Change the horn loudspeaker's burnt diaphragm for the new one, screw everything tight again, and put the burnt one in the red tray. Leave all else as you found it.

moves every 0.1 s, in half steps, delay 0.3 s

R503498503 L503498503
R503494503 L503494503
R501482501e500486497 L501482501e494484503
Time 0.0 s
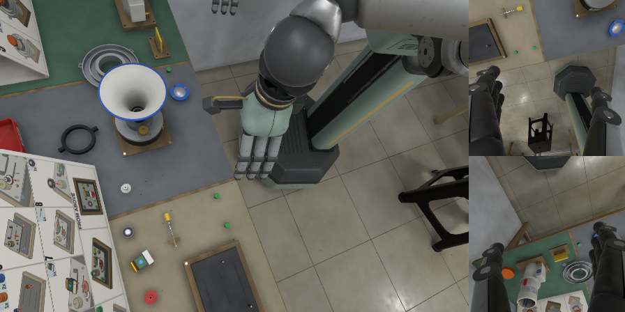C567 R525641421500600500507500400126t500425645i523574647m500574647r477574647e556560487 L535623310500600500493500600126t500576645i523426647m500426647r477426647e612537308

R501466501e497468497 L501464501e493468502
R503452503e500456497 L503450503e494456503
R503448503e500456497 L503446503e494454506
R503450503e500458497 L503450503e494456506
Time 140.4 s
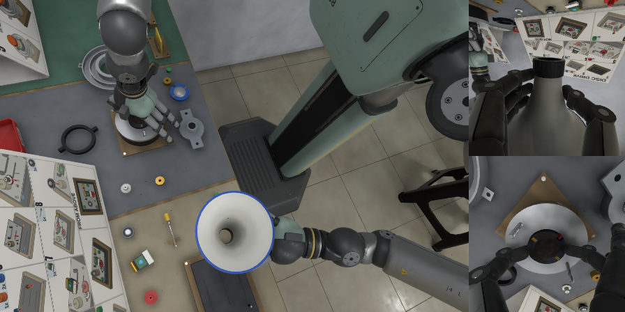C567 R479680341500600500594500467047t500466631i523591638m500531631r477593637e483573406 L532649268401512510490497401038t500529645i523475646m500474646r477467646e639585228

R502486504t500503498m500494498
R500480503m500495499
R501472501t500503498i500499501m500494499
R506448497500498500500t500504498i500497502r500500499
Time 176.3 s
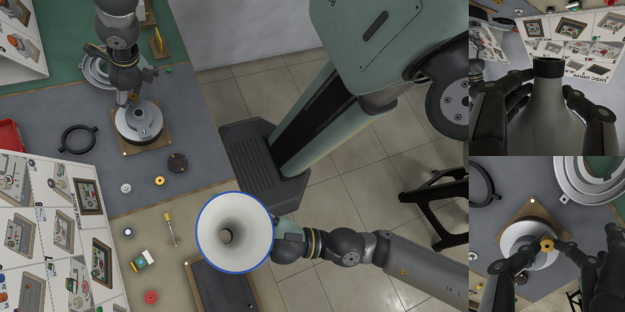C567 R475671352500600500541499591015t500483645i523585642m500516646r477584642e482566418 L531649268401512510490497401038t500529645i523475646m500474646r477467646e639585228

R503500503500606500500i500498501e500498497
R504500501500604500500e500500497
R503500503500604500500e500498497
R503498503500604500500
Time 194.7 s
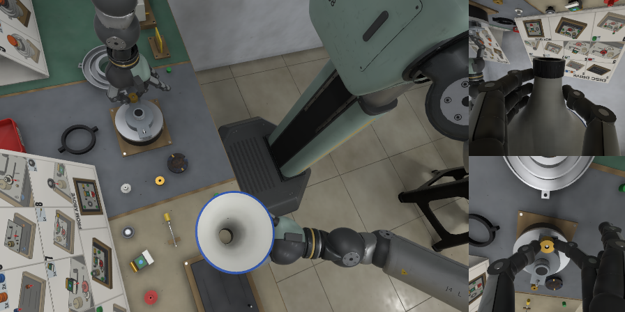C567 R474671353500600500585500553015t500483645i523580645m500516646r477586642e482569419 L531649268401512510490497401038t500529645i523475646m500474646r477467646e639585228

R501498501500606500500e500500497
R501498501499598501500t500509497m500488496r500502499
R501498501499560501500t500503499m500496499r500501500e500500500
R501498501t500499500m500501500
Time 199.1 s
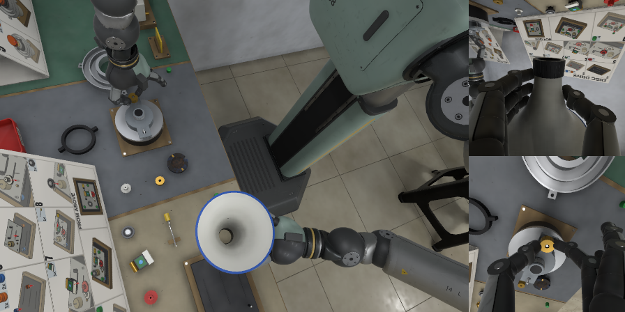C567 R474671352500600500573500569015t500483645i523582643m500516646r477581644e482569419 L531649268401512510490497401038t500529645i523475646m500474646r477467646e639585228

R501498501500606500500e500500497
R501498501500604500500e500496497
R503498500500600500500t500508497i500499500m500487496r500499500e500498497
R501498501499562501500t500503499m500496499
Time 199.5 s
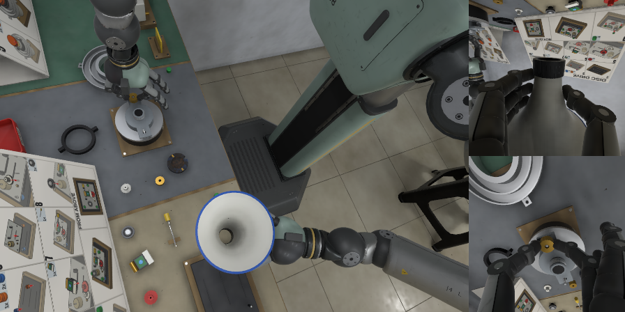C567 R474671353500600500600500497015t500483645i523581644m500516646r477579645e482571419 L532649268401512510490497401038t500529645i523475646m500474646r477467646e639585228

R501498501499520501500t500499500i500501500m500501500r500501500
Ri500501500r500501500
R501498501500500500500m500501500
Rt500499500
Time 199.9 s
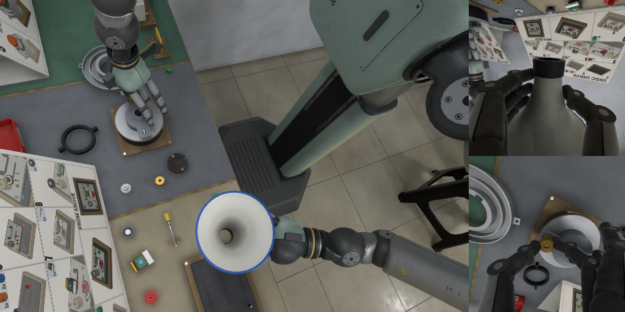C567 R474671352500600500578500437016t500482645i523580644m500516646r477578645e482570419 L532649268401512510490497401038t500529645i523475646m500474646r477467646e639585228

Rt500497500m500503500
Rt500495500i500507496m500505500r500508496
Rt500495500i500512493m500504500r500514492
Rt500497500i500515490r500518489
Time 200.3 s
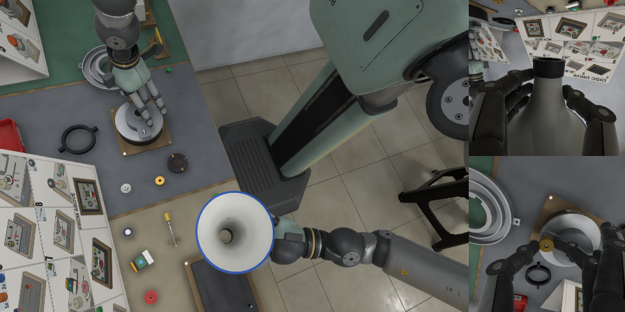C567 R474671352500600500577500436019t500481645i523581644m500517646r477579645e482570419 L532649268401512510490497401038t500529645i523475646m500474646r477467646e639585228

R501496501t500499500i500513490m500501500r500513491
R503478500t500497500m500504500r500510492
R507460490500496500500i500507494m500504500e504462487
R519464457500484500500t500497500r500505495e507454452
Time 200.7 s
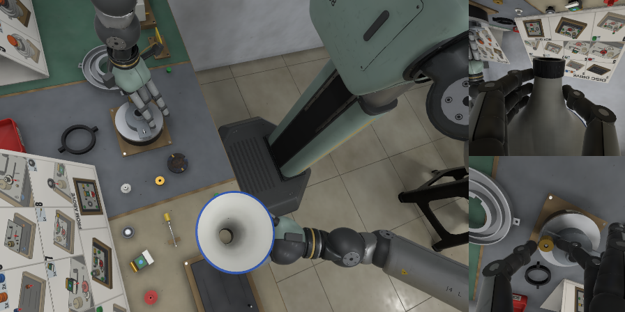C567 R475671352500600500577500436028t500476645i523593638m500522647r477592638e482570419 L532649268401512510490497401038t500529645i523475646m500474646r477467646e639585228

R532478423500470500500i500506495r500504496e511472416
R540490403500464500500r500503498e515492401
R543496400500462500500i500504496e520500398
R544496399500460500500i500502498r500504496e529498395
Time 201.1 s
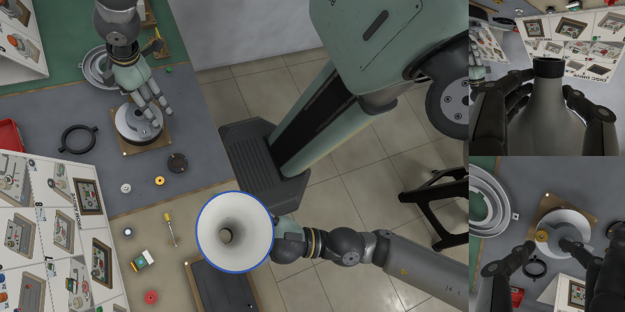C567 R476666348500600500580500440034t500473645i523598633m500525647r477598633e483564415 L531649268401512510490496401038t500529645i523475646m500474646r477467646e639585228

R544496399500460500500r500503497e536498396
R543498397499462499500i500503497e543502397
R539510404497466500500
R531544430499474501500
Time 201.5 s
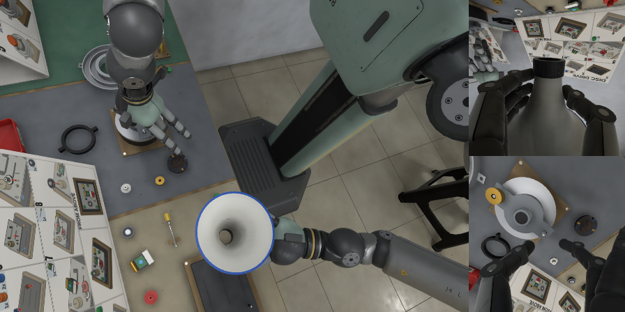C567 R485664326500600501594500465035t500473645i523601631m500526647r477600631e487562394 L531649268401512510490497401038t500529645i523475646m500474646r477467646e639585228

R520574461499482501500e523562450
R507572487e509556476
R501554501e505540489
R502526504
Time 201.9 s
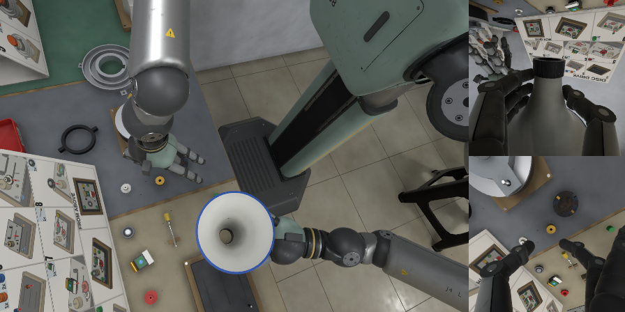C567 R493668306500600501599500489035t500473645i523601631m500526647r477602629e496565374 L532649268401512510490497401038t500529645i523475646m500474646r477467646e639585228

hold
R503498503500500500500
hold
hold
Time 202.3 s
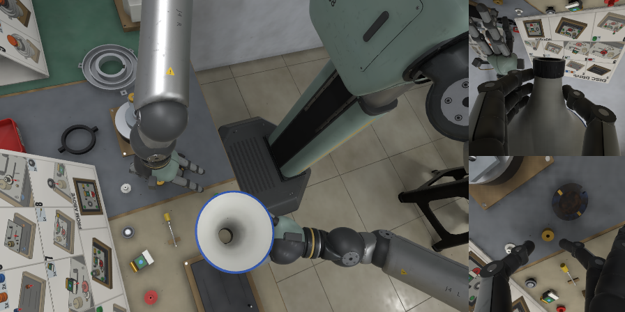C567 R494680304500600500600500493035t500473645i523601631m500526647r477602629e498574370 L531649268401512510490497401038t500529645i523475646m500474646r477467646e639585228

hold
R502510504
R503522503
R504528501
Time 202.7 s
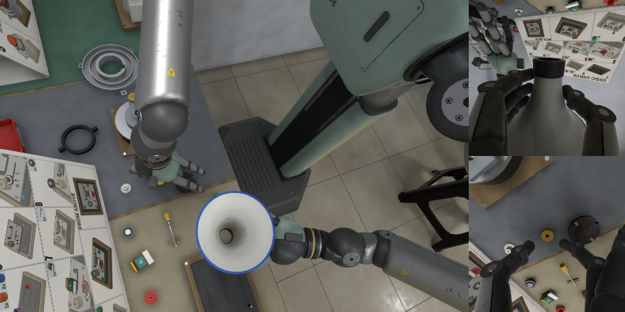C567 R494680304500600500600500493035t500473645i523601631m500526647r477602629e498574370 L532649268401512510490497401038t500529645i523475646m500474646r477467646e639585228

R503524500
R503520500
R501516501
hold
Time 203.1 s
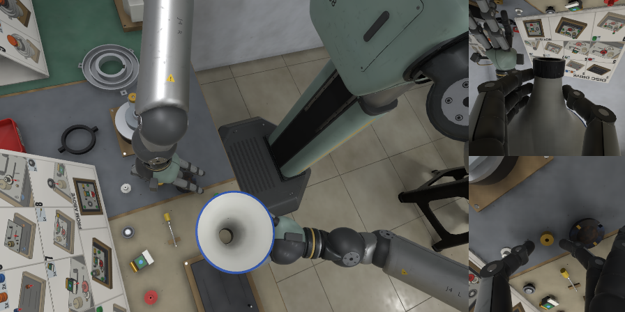C567 R494685304500600500600500493035t500473645i523601631m500526647r477602629e498577370 L532649268401512510490497401038t500529645i523475646m500474646r477467646e639585228

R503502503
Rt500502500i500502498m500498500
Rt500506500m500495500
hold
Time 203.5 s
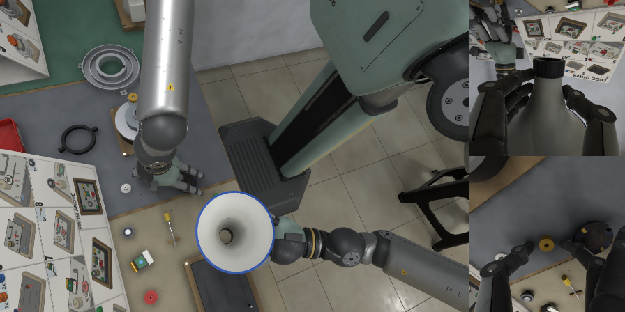C567 R494688304500600500600500493035t500473645i523601631m500526647r477602629e499580369 L532649268401512510490497401038t500529645i523475646m500474646r477467646e639585228

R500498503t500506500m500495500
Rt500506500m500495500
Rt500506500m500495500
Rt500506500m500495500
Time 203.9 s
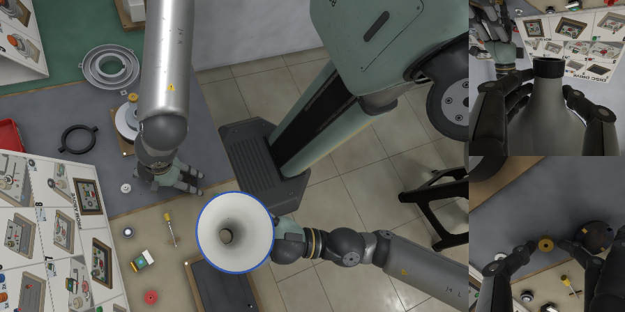C567 R495688304500600500600500493028t500476645i523600632m500522647r477602629e499580369 L532649268401512510490497401038t500529645i523475646m500474646r477467646e639585228

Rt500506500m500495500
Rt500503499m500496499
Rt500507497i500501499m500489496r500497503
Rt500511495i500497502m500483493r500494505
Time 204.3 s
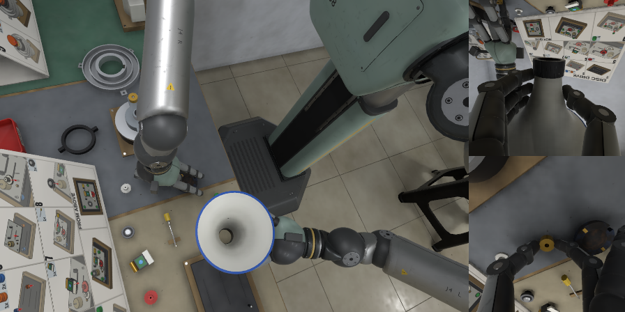C567 R494688304500600500600500493018t500482646i523600632m500517647r477602629e499580369 L532649268401512510490497401038t500529645i523475646m500474646r477467646e639585228

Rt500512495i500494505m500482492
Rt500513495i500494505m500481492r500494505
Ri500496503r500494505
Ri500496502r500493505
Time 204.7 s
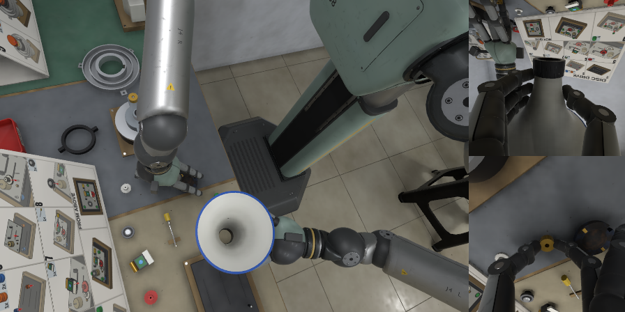C567 R494688304500600500600500493015t500483645i523596635m500516647r477598633e499580369 L532649268401512510490497401038t500529645i523475646m500474646r477467646e639585228

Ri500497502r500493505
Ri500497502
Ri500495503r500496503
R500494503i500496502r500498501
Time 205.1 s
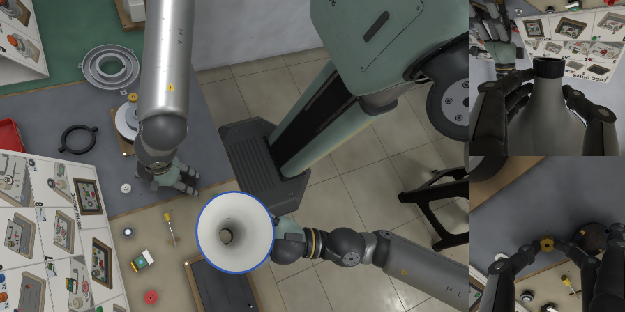C567 R495688304500600500600500493015t500483645i523590639m500516647r477591639e499580369 L532649268401512510490497401038t500529645i523475646m500474646r477467646e639585228

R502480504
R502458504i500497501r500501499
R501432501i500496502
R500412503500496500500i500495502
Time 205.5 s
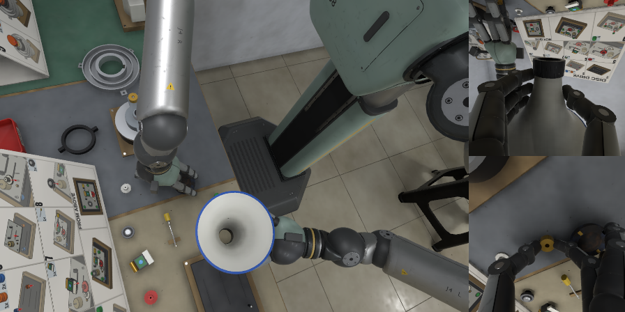C567 R494688304500600500600500493015t500483645i523585642m500516647r477586642e499580369 L532649268401512510490497401038t500529645i523475646m500474646r477467646e639585228

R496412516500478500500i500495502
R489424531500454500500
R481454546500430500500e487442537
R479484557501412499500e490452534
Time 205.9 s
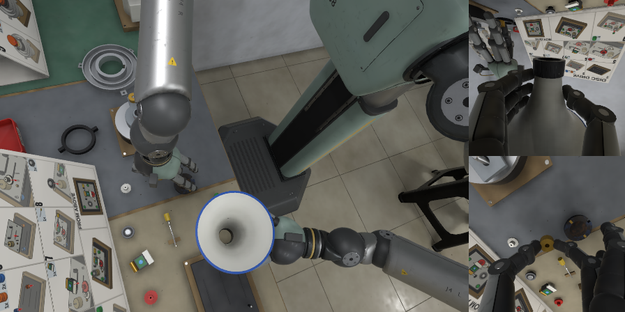C567 R494673304500600500600500496015t500483645i523581644m500516647r477584643e497571371 L532649268401512510490497401038t500529645i523475646m500474646r477467646e639585228

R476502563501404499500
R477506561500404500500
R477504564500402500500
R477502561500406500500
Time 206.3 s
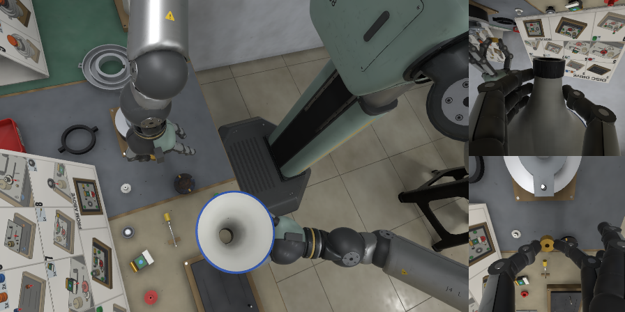C567 R490665314500600500587500549015t500483645i523579644m500516647r477584643e494559379 L532649268401512510490497401038t500529645i523475646m500474646r477467646e639585228

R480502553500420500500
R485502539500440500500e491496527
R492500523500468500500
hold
